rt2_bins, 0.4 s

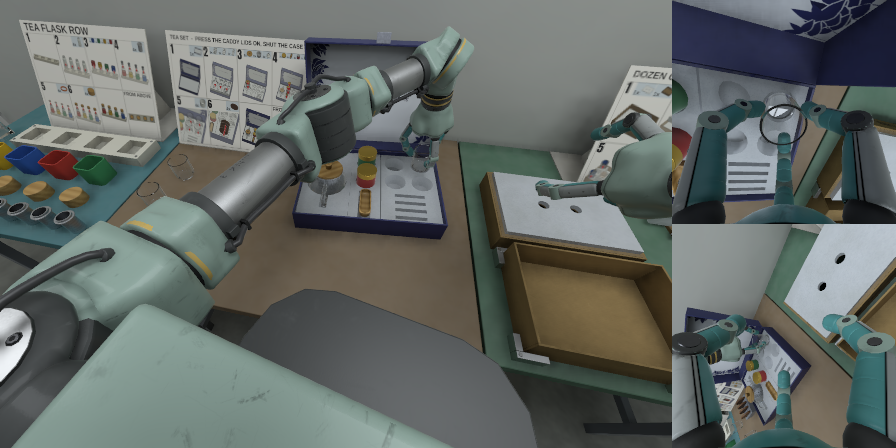R 514 -210 248, 77 13 -63, -62 -8 -78, 95, tips 0 -56 147, 49 28 147, -48 28 147. L 694 23 88, 18 -7 -98, 83 -53 19, 45, tips 0 30 146, 28 -16 146, -25 -14 147. Base. Head 22 52. Camera 96 26 518, 56 23 -79, 37 -93 0

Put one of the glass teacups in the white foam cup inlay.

0 128 128 128 128 128 128 83 128 128 128 128 128 128 128 128 128 128 128 121 128 128 128 201 128 128 128 128 128 128 128 128 128 128 128 128 128 128
